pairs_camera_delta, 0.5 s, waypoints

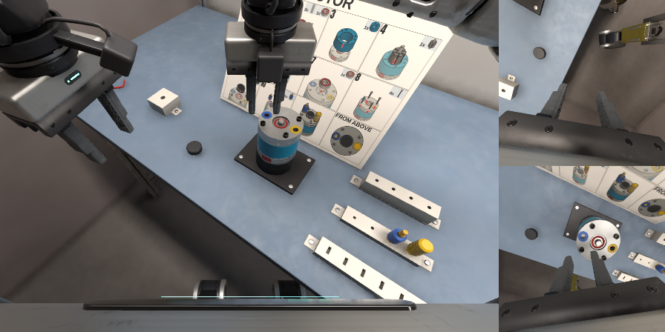R 25 -103 376, 0 54 84, 100 1 0, 30. L -199 -38 317, 0 54 84, -36 78 -51, 50. Base. Head 0 57. Camera 440, 0 -54 -84

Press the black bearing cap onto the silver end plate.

R: position x=+0 y=+0 z=+0 rotation rx=+0.0 ry=+0.1 rz=+0.0 | L: position x=+0 y=+0 z=+0 | base forward=-28 left=+0 turn_left=+0.0 | head pan=+0.0 tilt=-0.1
